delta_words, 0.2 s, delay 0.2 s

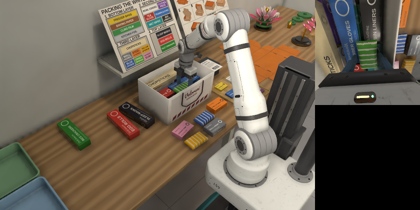R 136 848 1141, 0 100 0, 68 0 -74, 65. Base. Camera 986, 0 65 76, 100 0 0

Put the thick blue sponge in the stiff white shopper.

R right 5 up 82 near 5 B500500500
